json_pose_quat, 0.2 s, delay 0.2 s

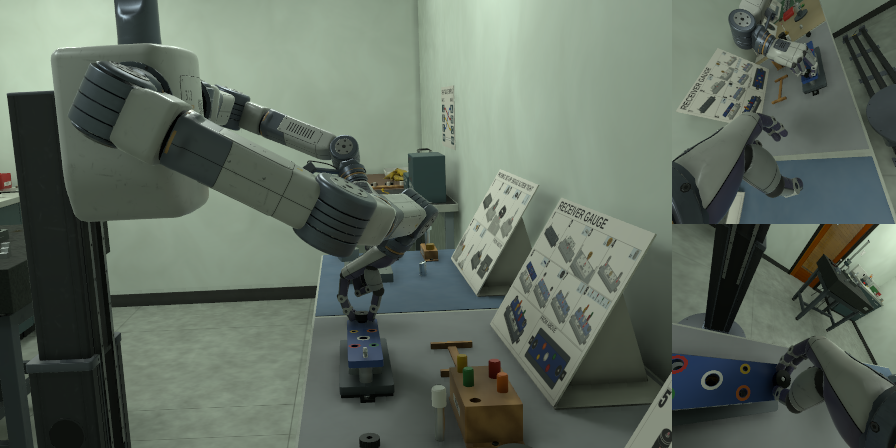R 399 102 78, 0 0 -100, -89 45 0, 20, tips 13 29 124, 23 64 125, 6 65 125, -9 40 58, -21 40 53. L 410 387 163, 0 0 -100, -43 90 0, 68, tips 15 -5 124, 23 -88 125, 6 -88 125, -10 -40 65, -22 -39 59. Base. Camera 394 -1227 475, -3 99 -16, 100 2 -5
{"right": {"position": [0.399, 0.102, 0.078], "rotation": [0.002, 0.525, -0.851, 0.001], "gripper": 0.020, "thumb": [0.013, 0.029, 0.124], "index": [0.023, 0.064, 0.125], "middle": [0.006, 0.065, 0.125], "ring": [-0.009, 0.040, 0.058], "little": [-0.021, 0.040, 0.053]}, "left": {"position": [0.410, 0.387, 0.163], "rotation": [0.003, -0.219, 0.976, 0.000], "gripper": 0.068, "thumb": [0.015, -0.005, 0.124], "index": [0.023, -0.088, 0.125], "middle": [0.006, -0.088, 0.125], "ring": [-0.010, -0.040, 0.065], "little": [-0.022, -0.039, 0.059]}, "base": [0.000, 0.000, 0.000]}

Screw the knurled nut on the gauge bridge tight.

{"right": {"rotation": [-0.001, 0.149, -0.989, 0.001], "gripper": 0.005, "thumb": [0.019, 0.056, 0.114], "index": [0.021, 0.052, 0.120], "middle": [0.005, 0.051, 0.118], "ring": [-0.010, 0.041, 0.056], "little": [-0.021, 0.041, 0.052]}, "left": {"rotation": [0.002, -0.219, 0.976, 0.001], "middle": [0.007, -0.089, 0.125], "little": [-0.021, -0.039, 0.059]}}
